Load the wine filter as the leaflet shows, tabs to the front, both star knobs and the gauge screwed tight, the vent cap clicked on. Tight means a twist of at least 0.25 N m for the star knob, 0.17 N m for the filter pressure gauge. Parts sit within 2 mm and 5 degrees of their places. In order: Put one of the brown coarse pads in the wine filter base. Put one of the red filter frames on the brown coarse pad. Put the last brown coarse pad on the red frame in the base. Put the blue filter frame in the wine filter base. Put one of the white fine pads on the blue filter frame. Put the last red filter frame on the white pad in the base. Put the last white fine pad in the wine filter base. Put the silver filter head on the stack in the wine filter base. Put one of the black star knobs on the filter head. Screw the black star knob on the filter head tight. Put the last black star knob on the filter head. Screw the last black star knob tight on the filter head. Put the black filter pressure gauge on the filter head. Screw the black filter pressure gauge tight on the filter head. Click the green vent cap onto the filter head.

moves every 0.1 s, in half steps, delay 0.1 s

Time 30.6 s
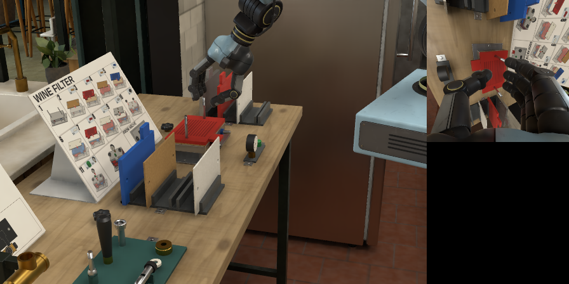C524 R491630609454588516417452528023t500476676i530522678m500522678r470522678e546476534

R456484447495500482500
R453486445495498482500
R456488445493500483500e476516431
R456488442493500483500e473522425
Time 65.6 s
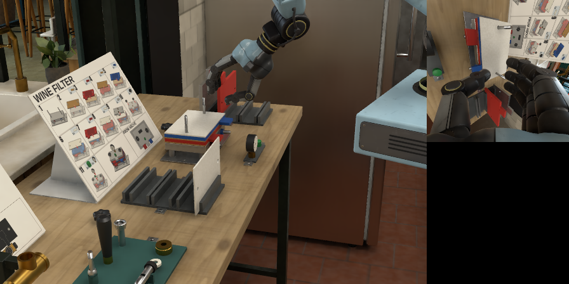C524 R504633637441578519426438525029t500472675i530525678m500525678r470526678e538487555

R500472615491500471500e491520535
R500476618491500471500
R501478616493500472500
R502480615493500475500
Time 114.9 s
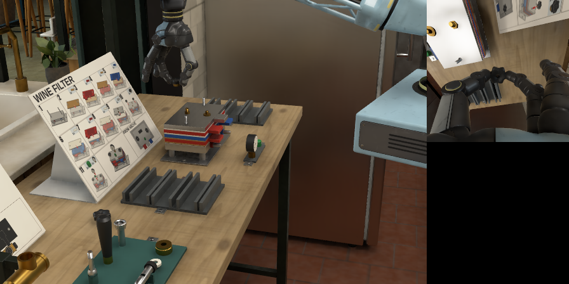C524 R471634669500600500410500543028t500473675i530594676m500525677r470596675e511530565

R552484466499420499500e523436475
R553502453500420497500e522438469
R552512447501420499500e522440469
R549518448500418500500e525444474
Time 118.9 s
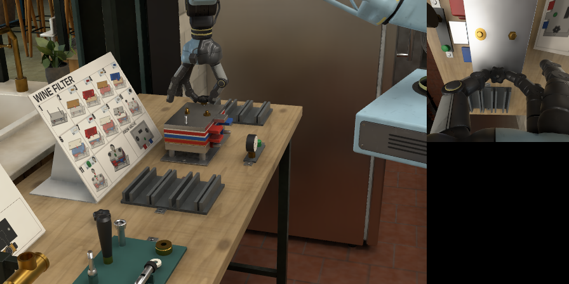C524 R489646653499600500412499548028t500473675i530594676m500524677r470595676e508526551

R500498503500592500500
R500498503500590500500e482532484
R502498504500590500500
R503498503500590500500e485530487
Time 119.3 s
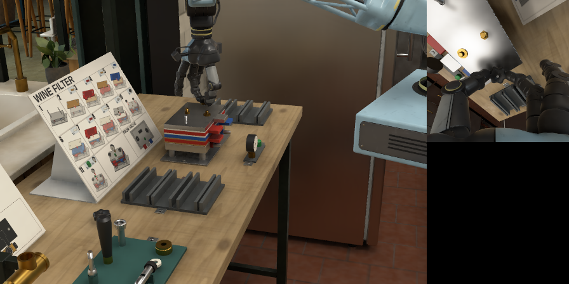C524 R489646653499600500459499591028t500473675i530594676m500524677r470595676e505532548

R503498503500590500500
R503498503500590500500e488528489
R503498503500590500500
R503498503500590500500e488530489
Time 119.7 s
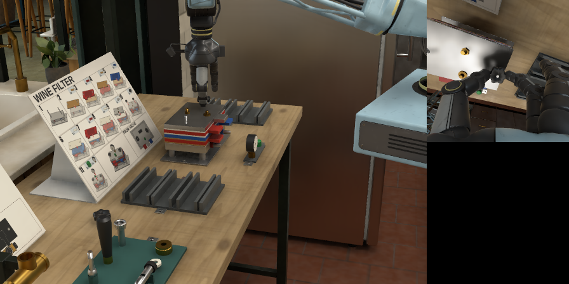C524 R489646653499600501521500598028t500473675i530594676m500524677r470595676e502538545

R504498501500590500500
R504498501500590500500e490528494
R504498501499590501500
R503498500499590501500e491528492
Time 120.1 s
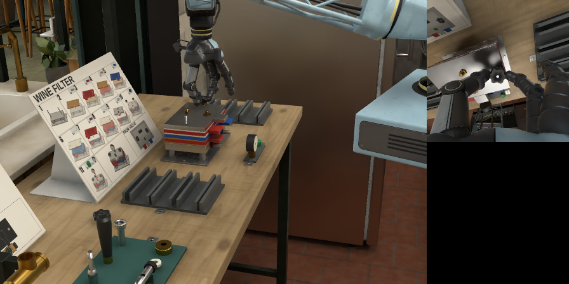C524 R489646653499600501575500566028t500473675i530594676m500524677r470595676e500543543

R503498500500590500500
R503498500500588500500
R503498500499586501500e496516496
R503498500499586501500
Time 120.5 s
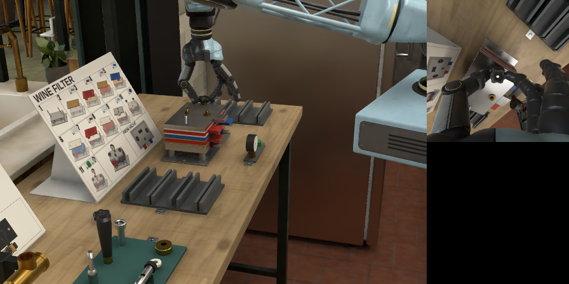C524 R489646653499600501600501509028t500473675i530594676m500524677r470595676e499547541

R503498500500586500500e494522492
R503498500500586500500
R501498499500586500500e494522495
R501498499500588500500
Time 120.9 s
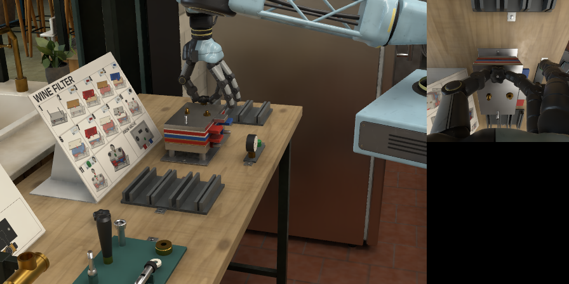C524 R489646653500600501587500450028t500473675i530594676m500524677r470595676e498552540

R501498499501586501500e495518493
R501498499501580501500
R500498500500562500500e497514497
R500498500500534500500
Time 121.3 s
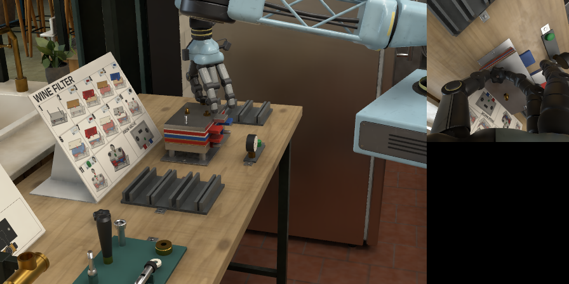C524 R490646653500600501545501411028t500473675i530594676m500524677r470595676e497555540

hold
hold
Rt500524491m500463483
Rt500509497m500485495
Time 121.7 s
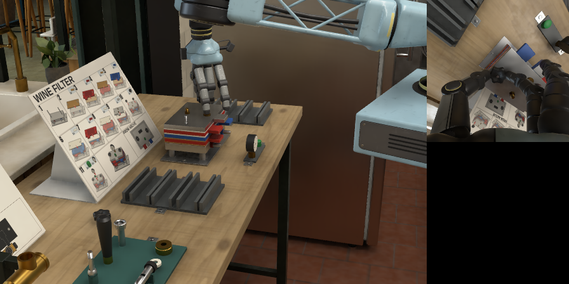C524 R490646653500600500537500407030t500472675i530594676m500525677r470595676e497555540

Rt500499500m500499500
Rm500501500
hold
Rt500500499
Rt500498500m500501500
Rt500494500i500509496m500506500r500509496
Rt500490500i500517491m500510500r500517491
Rt500493500i500517491m500508500r500520488
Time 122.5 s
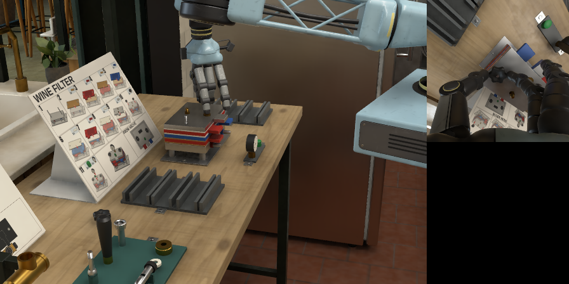C524 R489646653500600501537501407042t500466676i530602673m500532678r470602673e497555539

Ri500516490m500504500r500519487
Rt500499500i500515489r500513490
R500500500500496500500i500512491r500509492
R501498501500472500500r500505495
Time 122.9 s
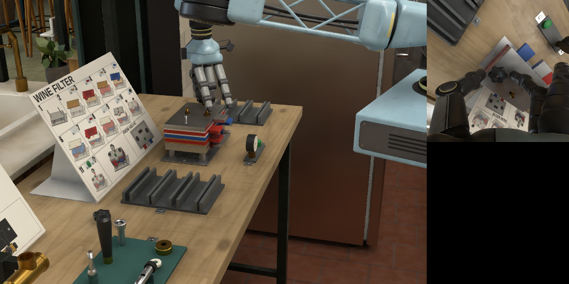C524 R489646653500600501537501407050t500462676i530621660m500536678r470621660e497555539

R501496501500444500500i500503497r500504497e503488503
R503496500500422500500i500502498
R501498499500414500500i500503497e503486503
R500498500500412500500i500504496
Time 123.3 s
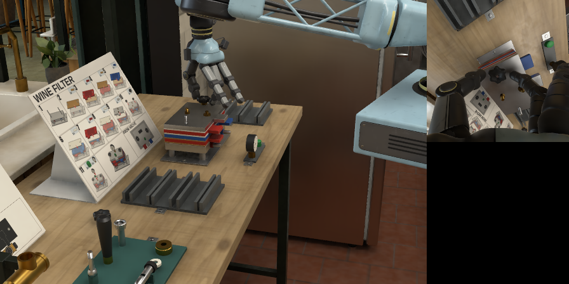C524 R490645653500600501576501436050t500462676i530621660m500536678r470625657e498552540

R500500500500412500500e504482504
R499500501500412500500
R500498500500412500500i500503497e505484507
R500498500500412500500
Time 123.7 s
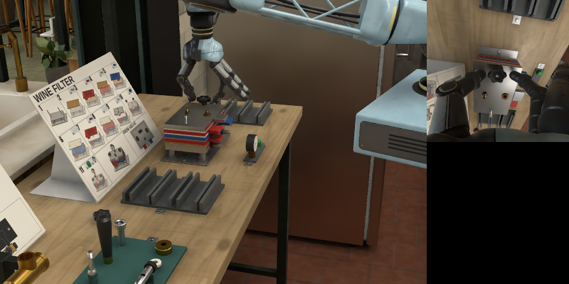C524 R490645653499600501600501493050t500462676i530621660m500536678r470625657e499548541

R500500500500412500500e506482505
R500500500500412500500i500503497
R500500500500412500500e506480508
R501498501500412500500
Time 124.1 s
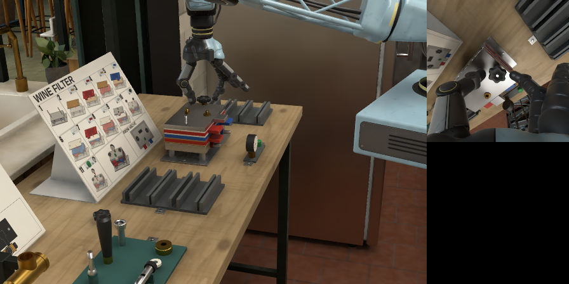C524 R490645653499600500585501553050t500462676i530620661m500536678r470625657e500543543

R500500500501412499500i500503497e508478509
R499498501500412500500e509478508
R500500500500410500500i500503497
R500500500500412500500i500503497e509476511
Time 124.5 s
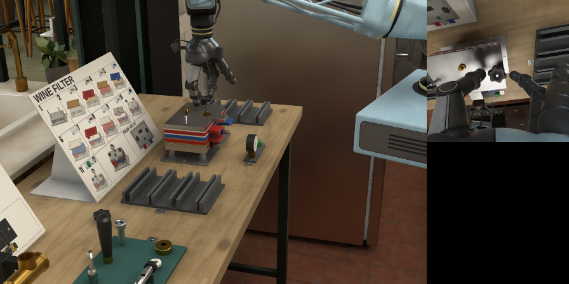C524 R489645653499600500537500593050t500462676i530618663m500536678r470625657e502539545

R500498500500412500500i500506494
R500500500500410500500e510476509
R499498501500410500500
R500500500500410500500e512476511
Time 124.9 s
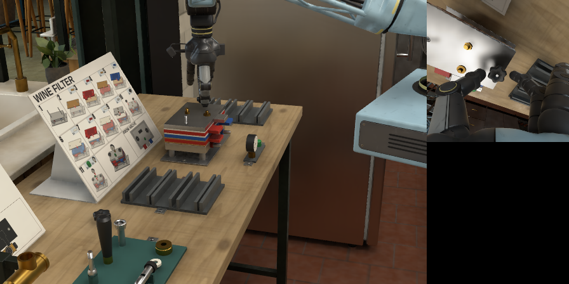C524 R489645654499600500474500597050t500462676i530618662m500536678r470625657e504533548

R499498499500408500500
R501500499501408499500e515472513
R500500500501408499500e515472513
R500500500500408500500
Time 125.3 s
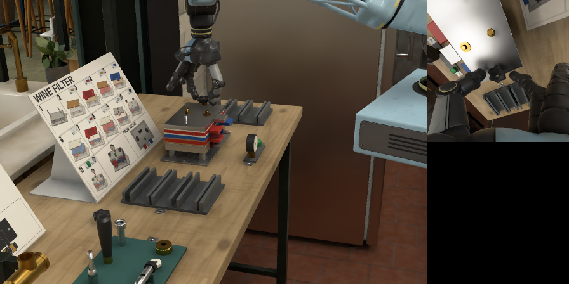C524 R489645654499600500421500561050t500462676i530619662m500536678r470625657e507527550

R499498499500408500500e518472516
R501498499500408500500
R501500499500408500500e518474516
R500498500500408500500
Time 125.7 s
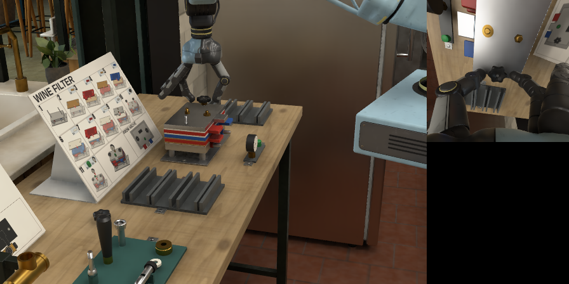C524 R489645653499600500400499500050t500462676i530619662m500536678r470625657e511521554

R500500500500408500500e520474520
R499500499500406500500
R501500499500410500500e521474519
R501498499500420500500
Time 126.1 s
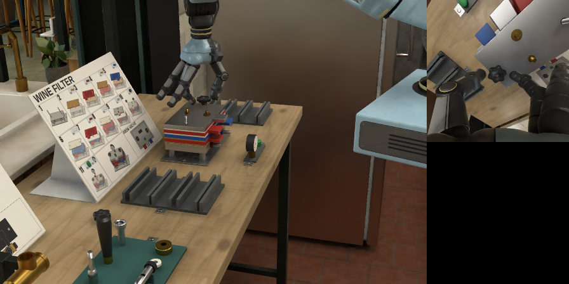C524 R489645653500600500421500439050t500462676i530619662m500536678r470625657e516515559

R501500499500446500500
R500500500
hold
hold
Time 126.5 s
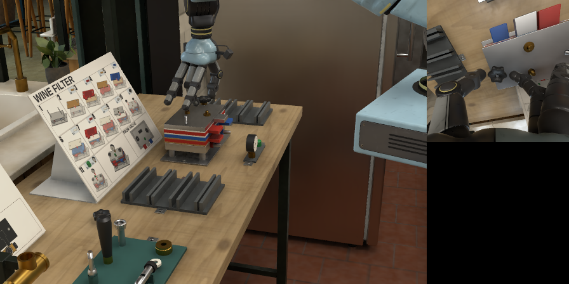C524 R489645653500600500438500422050t500462676i530619662m500536678r470625657e518513561

hold
Rt500502500m500498500
Rt500504500m500495500
hold
Rt500504500m500495500
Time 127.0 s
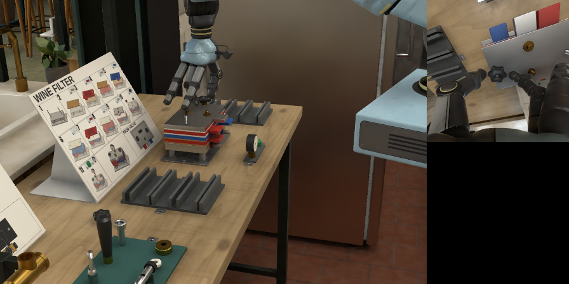C524 R489645653500600500437500422044t500465676i530619662m500532678r470625657e518513561

Rt500504500m500495500
Rt500504500m500495500
Rt500504500m500495500
Rt500504500m500495500
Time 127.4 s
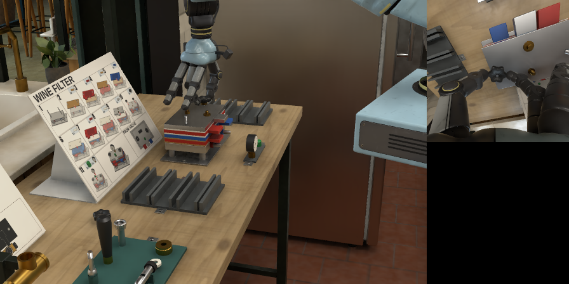C524 R489645653500600500437500422035t500469676i530619662m500527678r470625657e518513561

Rt500504500m500495500
Rt500503499m500495498
Rt500514495i500503498m500478491r500497503
Rt500525490i500499501m500462481r500493506
R500498500500510500500t500530487i500495504m500456477r500491508
R500498500500538500500t500529488i500492506m500457478r500492507
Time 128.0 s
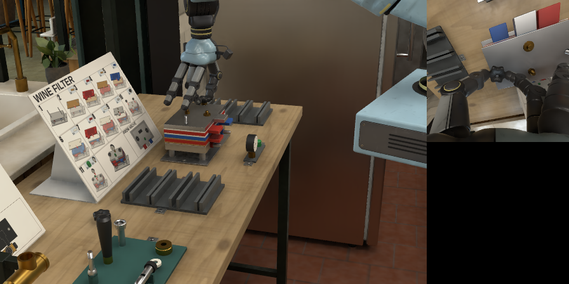C524 R489646653500600500437500422029t500471675i530619662m500524677r470621661e518513560

R500498500500564500500t500530488i500492506r500492506e480522480
R500498500500584500500i500494505r500492506
R501498501500592500500i500493504r500494504e474532475
R501498501500596500500i500496503m500457477r500495504
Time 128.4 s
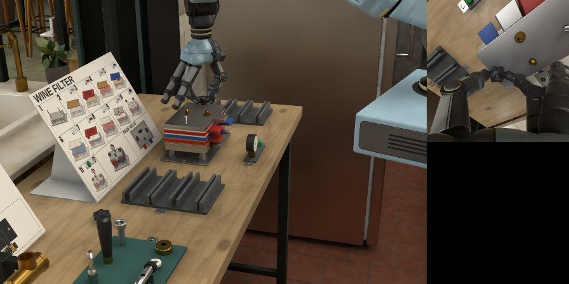C524 R489645653499600500409499460028t500472675i530611668m500523677r470611668e514518556

R501498501501596499500e476532476
R500498500500594500500t500529488i500503498r500497502
R501498501500592500500e478532480
R501498501500592500500
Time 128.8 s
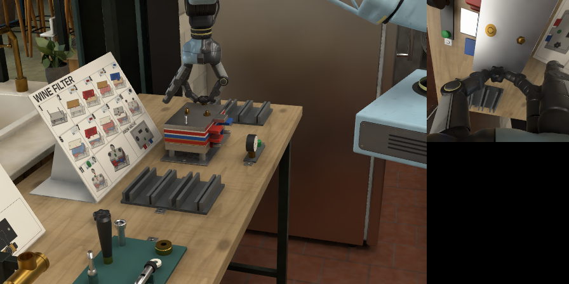C524 R489646653499600500403499525028t500472675i530607671m500524677r470607671e509524552

R501498501500592500500e480532480
R501498501500592500500
R501498501500590500500e483532483
R501498501500590500500
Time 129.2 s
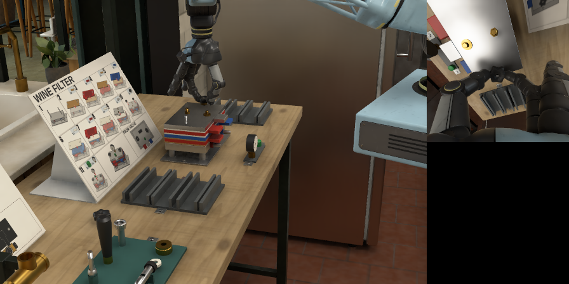C524 R489646653499600500439499579028t500472675i530606672m500524677r470606672e506531549

R501498501500592500500e485530487
R501498501500592500500
R501498501500590500500e487530488
R503498500500590500500
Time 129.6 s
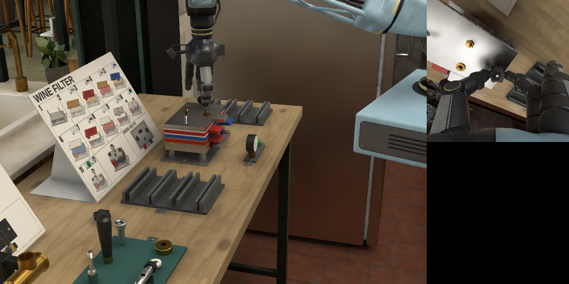C524 R489646653499600501499499600028t500472675i530606672m500524677r470606672e503536546

R501498501500590500500e488528489
R501498501500588500500
R501498501500588500500e491526492
R503498500499588501500
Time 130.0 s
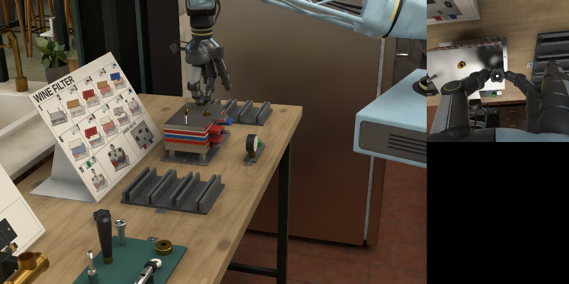C524 R489646653499600501558500582028t500472675i530606672m500524677r470606672e501542543

R503498500499588501500e493522493
R501498501500588500500
R500498500500588500500e491526489
R500498500500588500500
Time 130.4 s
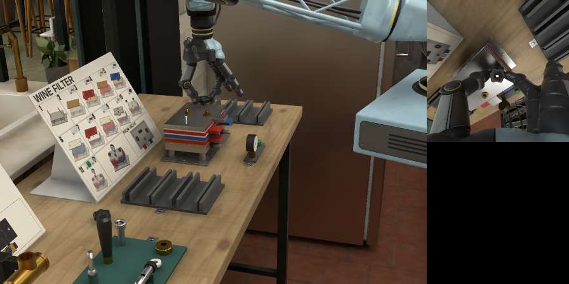C524 R490646653500600501595500532028t500472675i530606672m500524677r470606672e499546542

R500498500500588500500e494522492
R500498500500588500500
R500498500500586500500e494524495
R501498501501586501500
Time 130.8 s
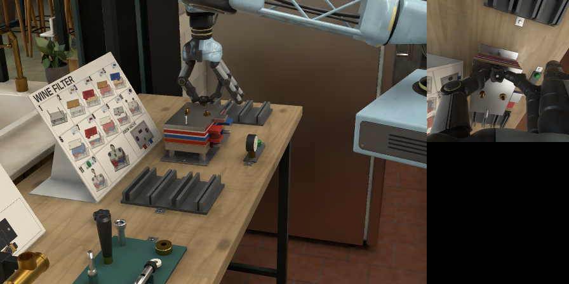C524 R490646653500600500596500470028t500472675i530606672m500524677r470606672e498551541

R500498500501588501500e495518493
R500498500501588501500e496518496
R501498501499588501500
R501498501500582500500e497514500
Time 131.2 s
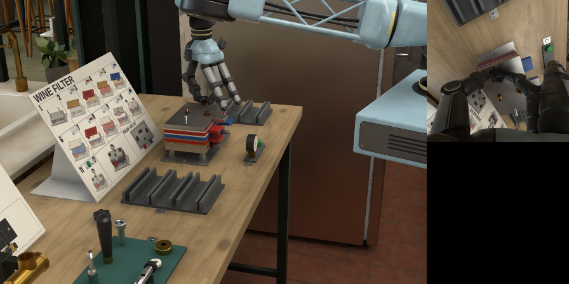C524 R489646653500600501561501421028t500472675i530606672m500524677r470606672e497554540

R501498501500574500500
R500498500500548500500e497514497
R501498501
R501498501501504501500
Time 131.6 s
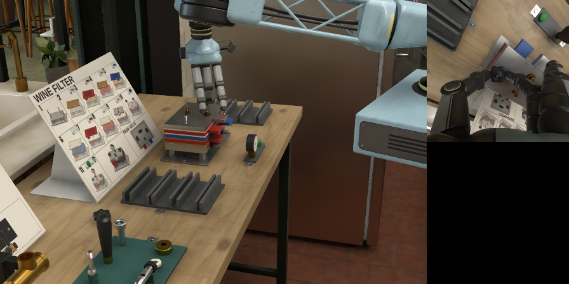C524 R489646653500600500521500402028t500472675i530606672m500524677r470606672e496557539

hold
hold
Rt500517494i500501499m500474490
Rt500502500i500501500m500497500
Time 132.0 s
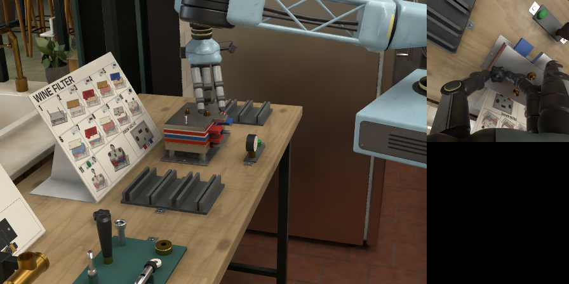C524 R489646653500600500521500402029t500472675i530605672m500524677r470606672e496557539

Rt500499500m500500501
Ri500502499m500500499
Rt500499499m500500499
Ri500499501
Rt500496500i500499500m500503500
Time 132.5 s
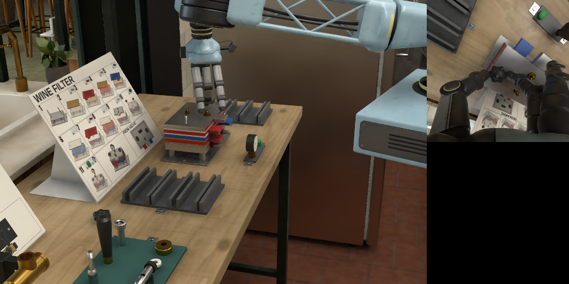C524 R489646653500600501521501402034t500470675i530606671m500527678r470606672e496557539

Rt500491500i500509494m500509500r500509494
Ri500512491m500511500r500514490
Rt500495501i500512491m500507500r500513490
Ri500514489m500502501r500510492
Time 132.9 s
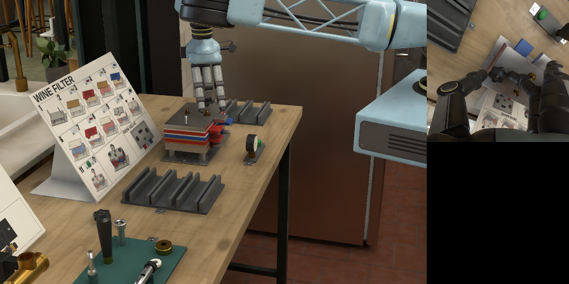C524 R490646653500600501521501402049t500463675i530611669m500535678r470615665e496557539

Ri500513490m500499500r500508493
R500500500500486500500r500508493
R500500500500456500500i500505496r500505496
R500500500500432500500i500503497e503486503
